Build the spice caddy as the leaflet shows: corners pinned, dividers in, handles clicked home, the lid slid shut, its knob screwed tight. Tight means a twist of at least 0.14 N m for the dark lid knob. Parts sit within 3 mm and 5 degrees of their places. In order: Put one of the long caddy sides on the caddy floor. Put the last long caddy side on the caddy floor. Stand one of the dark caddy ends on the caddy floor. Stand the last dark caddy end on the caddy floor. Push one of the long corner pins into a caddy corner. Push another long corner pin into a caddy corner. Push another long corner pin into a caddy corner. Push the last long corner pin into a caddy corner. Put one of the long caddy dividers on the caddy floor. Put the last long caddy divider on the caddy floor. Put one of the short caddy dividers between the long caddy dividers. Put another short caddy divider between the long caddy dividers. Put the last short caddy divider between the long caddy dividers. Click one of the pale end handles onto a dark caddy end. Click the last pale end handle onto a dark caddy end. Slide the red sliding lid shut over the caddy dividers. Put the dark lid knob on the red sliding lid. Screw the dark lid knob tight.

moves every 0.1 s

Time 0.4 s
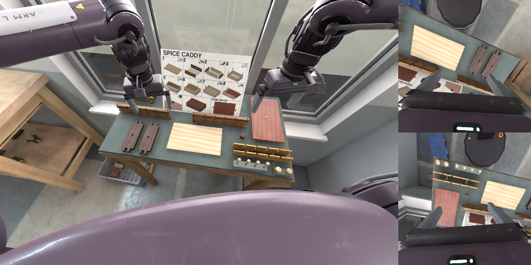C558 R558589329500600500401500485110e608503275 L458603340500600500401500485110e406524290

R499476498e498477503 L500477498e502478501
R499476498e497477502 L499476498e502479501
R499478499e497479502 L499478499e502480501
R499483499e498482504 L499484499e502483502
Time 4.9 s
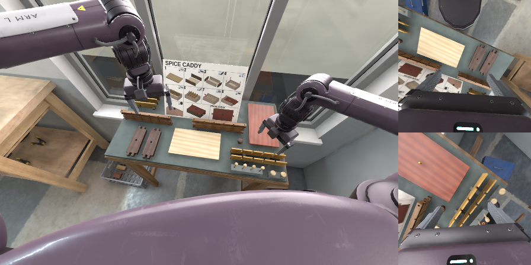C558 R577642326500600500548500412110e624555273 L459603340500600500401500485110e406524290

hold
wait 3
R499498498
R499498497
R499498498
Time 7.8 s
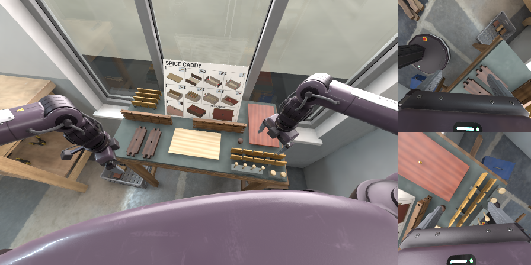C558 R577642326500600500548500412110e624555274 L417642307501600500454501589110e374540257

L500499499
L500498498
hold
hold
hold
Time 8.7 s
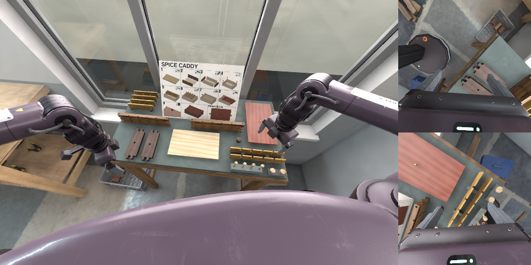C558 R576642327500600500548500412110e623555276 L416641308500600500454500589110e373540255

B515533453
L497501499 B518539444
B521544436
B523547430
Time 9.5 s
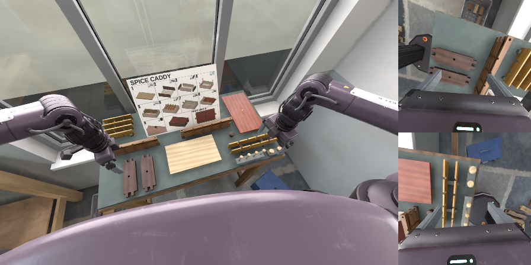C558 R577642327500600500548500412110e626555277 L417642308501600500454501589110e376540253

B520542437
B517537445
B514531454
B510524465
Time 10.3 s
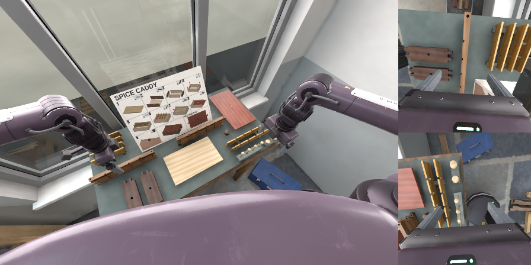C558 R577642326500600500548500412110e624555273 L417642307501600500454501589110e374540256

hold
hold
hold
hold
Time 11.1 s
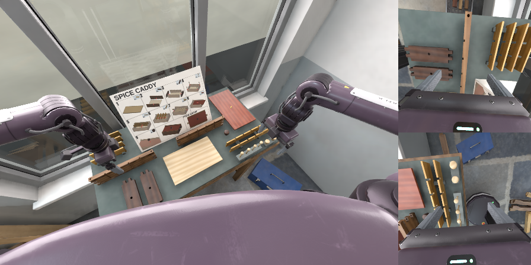C558 R577642327500600500548499412110e624555274 L417642307500600500454501589110e373540257

R481502506500500500460
R468504511500500500460
R457505515e477506539
R450506518500499500460e470498546
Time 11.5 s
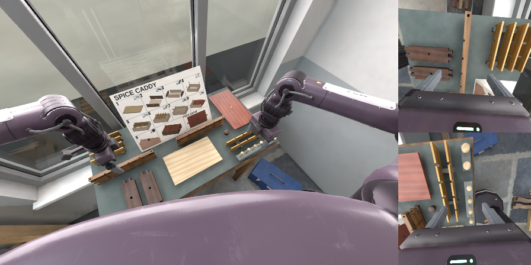C558 R561644333500600499548499412076e617558285 L417642307500600500454501589110e373540257

R447505520501499500460e463493548
R446506518500500500471e457488547
R447506519501500500500e454489542
R447506520501499500500e451497536
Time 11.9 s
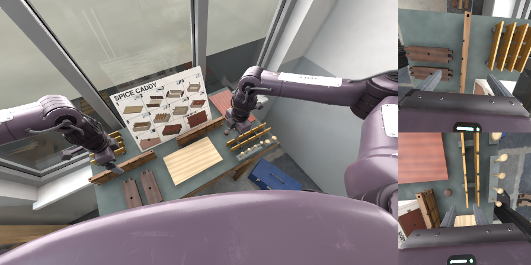C558 R540647341500600500548500412040e600554305 L417642307501600500454501589110e374540256

R446506519
R446506519
R447506518
R453505516
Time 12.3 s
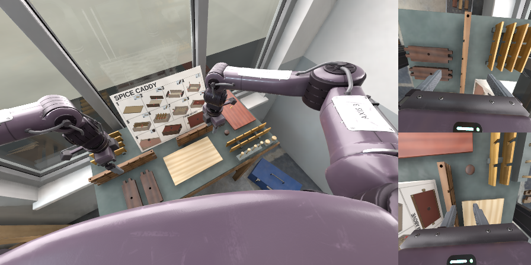C558 R513651351501600499549499413040e577557317 L417642307501600500454501589110e374540256

R460504514
R472503510501499501500
R484502505
R495500502
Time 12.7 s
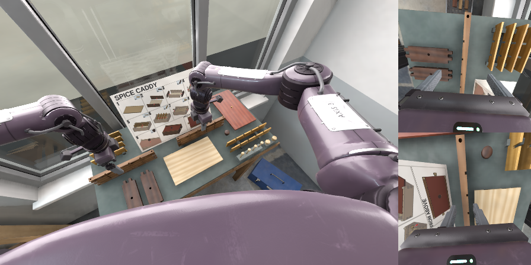C558 R502652355500600500550500413040e563559319 L417642307501600500454501589110e374540256

hold
hold
hold
hold
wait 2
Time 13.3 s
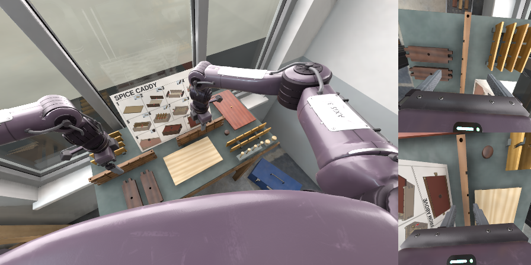C558 R502652355500600500550500413040e562559319 L417642307501600500454501589110e374540256

R503500499
hold
hold
hold
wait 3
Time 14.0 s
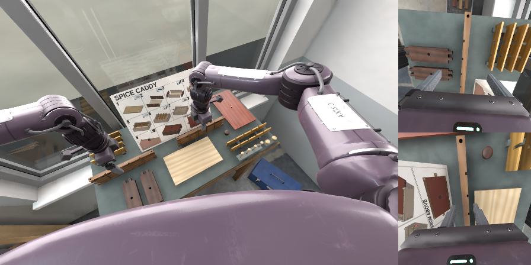C558 R503652355500600500550500413040e563559319 L417642307501600500454501589110e374540256

R503506498500501500500
R504513498
R503518498500501500500
R502520498
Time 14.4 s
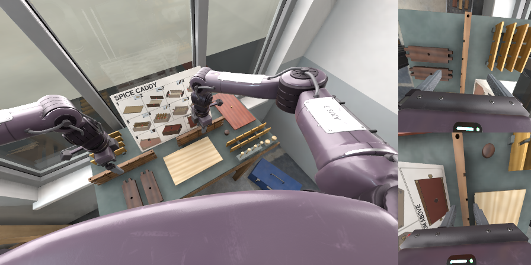C558 R503657355500600500549500413040e562561319 L417642307501600500454501589110e374540256

R502517499
R501511499
hold
hold
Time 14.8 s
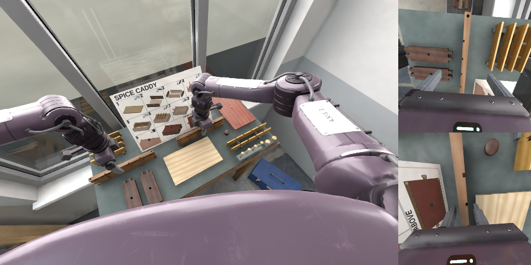C558 R504663355500600500549500413040e561564318 L417642307501600500454501589110e374540256

R501499499500500500460
hold
hold
hold
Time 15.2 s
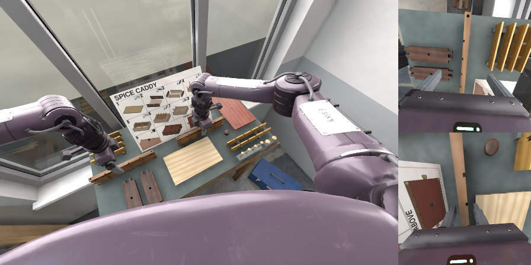C558 R503663355500600500549500413033e561564318 L417642307501600500454501589110e374540256

hold
hold
hold
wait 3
R501491499
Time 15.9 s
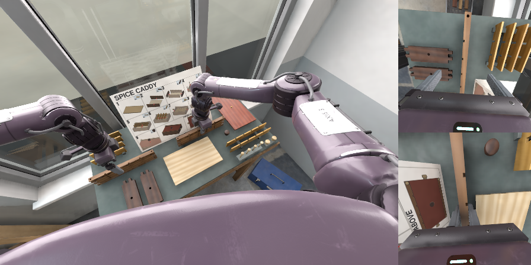C558 R503663355500600500549500413016e561564318 L417642307501600500454501589110e374540256

R500482498
R496475494e499486503
R489473489
R478481480e486489503
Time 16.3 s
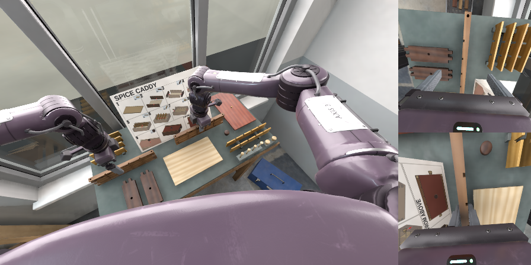C558 R501654352500600500548500413016e561559319 L417642307501600500454501589110e374540256

R469492472e479492502
R466499470e476499500
R469503472e475505499
R479513480
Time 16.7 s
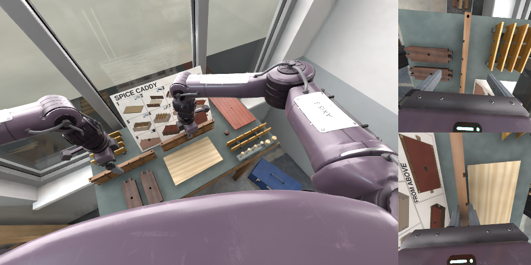C558 R486653341501600500548500413016e552558320 L417642307501600500454501589110e374540256

R489521489
R496520495
R501514498
R502506499
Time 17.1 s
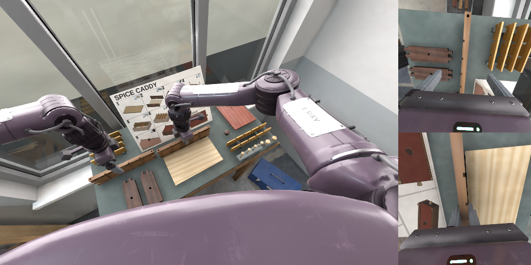C558 R483661338500600500549500413016e548563318 L417642307501600500454501589110e374540256

hold
hold
hold
hold
hold
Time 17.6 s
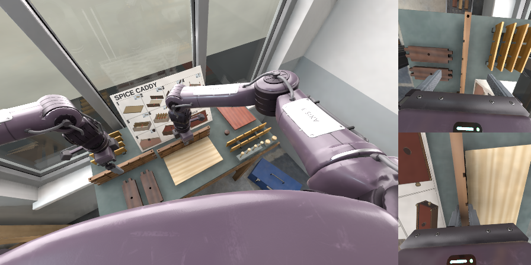C558 R483662338500600500549500413016e548563318 L417642307501600500454501589110e374540256

R502502499500501500500
R502504499500502500500
R501503497501503501500
R500500496501503501500
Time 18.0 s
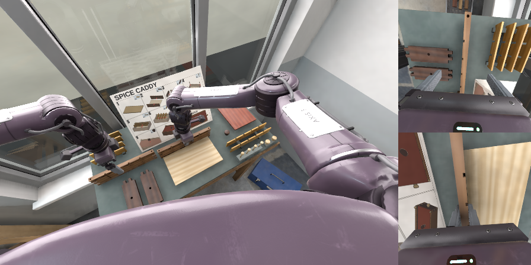C558 R483663338500600500546500411016e549564318 L417642307501600500454501589110e374540256

R499500494
R498500493499500500500
R500500493499498500500
R503500493500498500500
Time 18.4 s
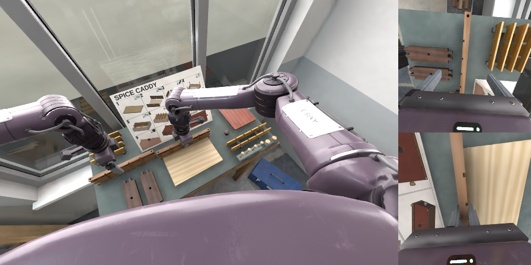C558 R483663335500600501547501412016e548564318 L417642307501600500454501589110e374540256

R503500494
R503500496499499500500
hold
hold
hold
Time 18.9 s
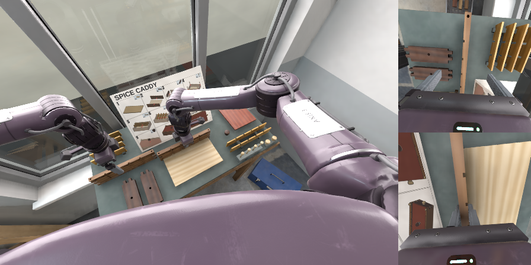C558 R483663335500600500548500412016e549564318 L417642307501600500454501589110e374540256

hold
hold
R501499499500500500500
hold
hold
hold
R501499499500500500516
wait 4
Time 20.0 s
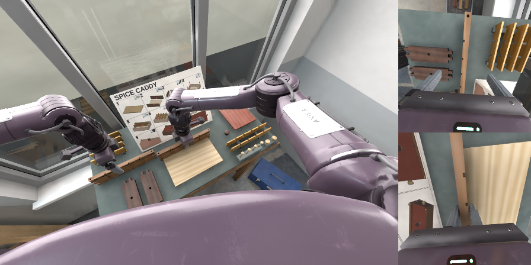C558 R483663335500600500548500412030e549564318 L417642307501600500454501589110e374540256

hold
hold
hold
R502491499 L501510497500499500460
R502481499 L500521495500499500460
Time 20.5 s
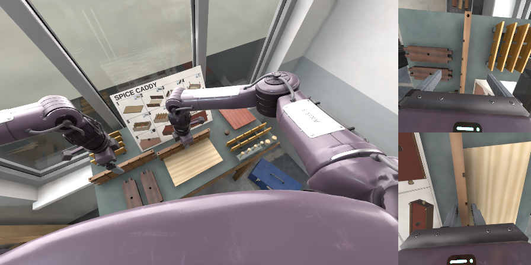C558 R483661335500600500548500412032e549564319 L417644307501600500453501588110e374541256

R502470499e503483504 L499523494500499501460e499515504
R505464499500499500500e507478504 L500518495
R516469499500494500500e517480503 L500510497
R529479498500489500500e526485502 L501502499501500500500
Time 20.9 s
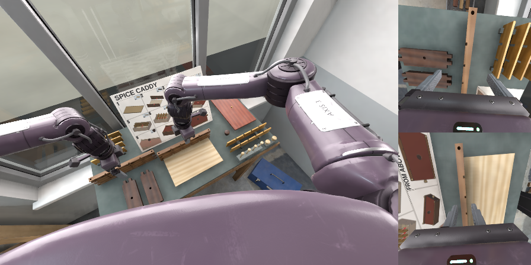C558 R485649335500600501550501413032e555556320 L417652305500600499452501588110e375545257

R544488498500484500500e537488500
R554495498500479500500e548491495 L502498499500500500460
R559497498499476500500e550490491 L501498499500500500460
R560497498499476500500 L501499499500500500467
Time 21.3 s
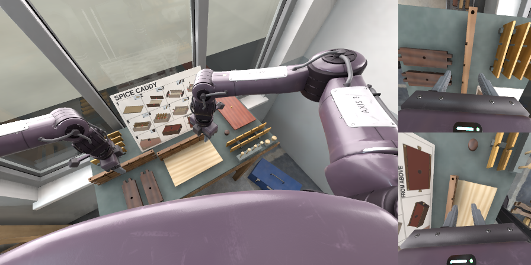C558 R508644334500600501575500434032e575550318 L416651305500600500452500588059e374545257

R559497497500477500500
R559497498500476500500
R560497498500476500500
R560497498500476499500e540491472
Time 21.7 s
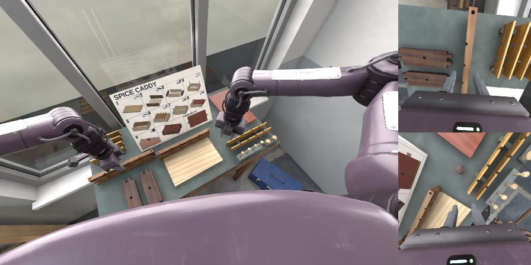C558 R534642333499600500594501465032e598546307 L416651305500600500452500588040e374545256

R560497498500476499500e536491470
R558497498500477500500
R553498498500478500500
R546498498500481499500
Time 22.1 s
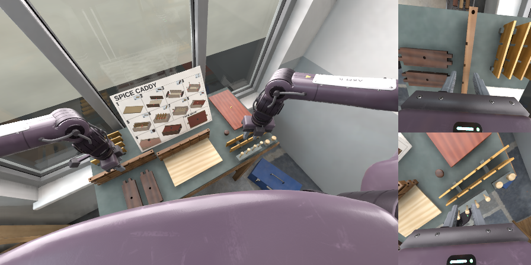C558 R559643333499600500600501500032e614545291 L416652305500600500452500588040e374546257

R532498498500487499500
R519498499500492500500
R508499499
hold
